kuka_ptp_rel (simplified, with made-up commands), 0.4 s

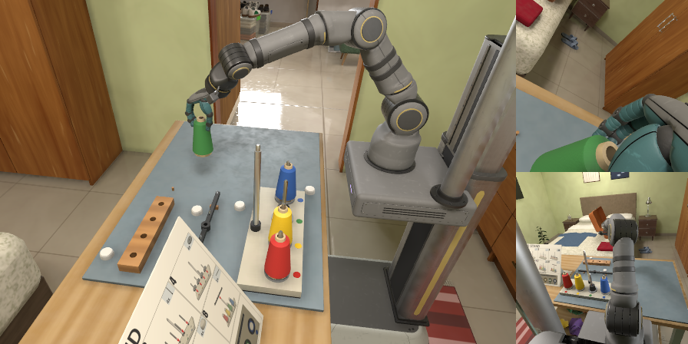R joints -2 30 21 79 -46 52 66, 605 98 221, 1 0 -100, 90 -43 1, 34, tips 13 15 105, 18 62 105, 3 62 105. Torso joints 530. Base. Camera 373 889 662, 7 -80 -59, -99 -11 3

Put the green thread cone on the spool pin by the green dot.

PTP_REL {A1 -7.49, A2 -14.22, A3 2.17, A4 15.44, A5 1.28, A6 6.56, A7 13.48}
GRIP(19.7)
